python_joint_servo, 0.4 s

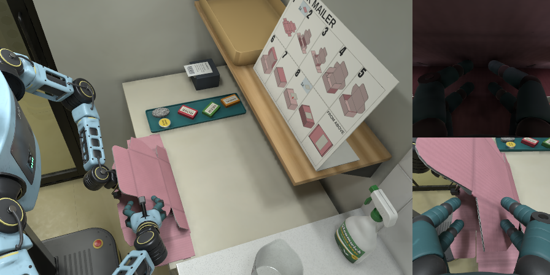R joints 35 71 -66 117 119 -39 13, 367 -116 934, 4 83 -56, 100 -4 2, 53, tips 19 -35 131, 19 34 131, -19 37 131, -19 -35 131. L joints 40 21 -99 102 -19 -83 11, 429 9 830, 82 -2 -57, 2 100 -1, 19, tips 18 17 130, 19 -18 130, -19 -18 131, -19 18 131. Torso joints 761. Base. Camera 340 -638 1906, 24 58 -78, 95 -31 6
right.servo_j([0.606, 1.245, -1.151, 2.046, 2.073, -0.688, 0.227])
right.gripper.move(0.053)
right.move_thumb(0.019, -0.035, 0.131)
right.move_index(0.019, 0.034, 0.131)
right.move_middle(-0.019, 0.037, 0.131)
right.move_ring(-0.019, -0.035, 0.131)
left.servo_j([0.692, 0.364, -1.724, 1.778, -0.331, -1.441, 0.186])
left.gripper.move(0.019)
left.move_thumb(0.018, 0.017, 0.130)
left.move_index(0.019, -0.018, 0.130)
left.move_middle(-0.019, -0.018, 0.131)
left.move_ring(-0.019, 0.018, 0.131)
torso.move(0.761)
base.move(0.000, 0.000, 0.000)

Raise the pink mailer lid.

right.servo_j([0.536, 1.254, -1.167, 2.053, 2.090, -0.665, 0.152])
right.gripper.move(0.054)
right.move_thumb(0.019, -0.036, 0.131)
right.move_index(0.019, 0.035, 0.131)
right.move_middle(-0.019, 0.031, 0.131)
left.servo_j([0.689, 0.362, -1.728, 1.763, -0.327, -1.436, 0.186])
left.gripper.move(0.022)
left.move_thumb(0.019, 0.019, 0.131)
left.move_index(0.019, -0.019, 0.131)
left.move_middle(-0.019, -0.019, 0.131)
left.move_ring(-0.019, 0.019, 0.131)
